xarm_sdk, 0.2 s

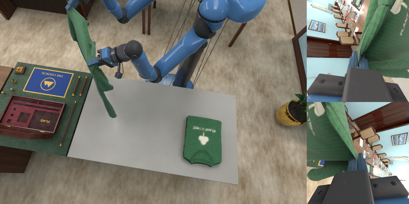R 674 -194 692, 83 34 -44, 47 0 88, 6. L 677 184 692, 83 -35 -44, -47 0 -89, 7. Base. Camera 649 725 1396, -20 -33 -92, -90 43 4
right.set_servo_cartesian([674.4, -193.9, 692.1, 116.3, -9.2, 107.6])
right.set_gripper_position(52)
left.set_servo_cartesian([677.0, 184.4, 691.9, -116.2, -9.5, -108.1])
left.set_gripper_position(63)
base.move(0.0, 0.0, 0.0)

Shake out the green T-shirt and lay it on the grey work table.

right.set_servo_cartesian([675.1, -194.4, 691.8, 116.3, -9.3, 107.6])
right.set_gripper_position(0)
left.set_servo_cartesian([677.6, 184.0, 691.8, -116.2, -9.4, -108.2])
left.set_gripper_position(52)
base.move(-5.2, 15.9, -3.2)
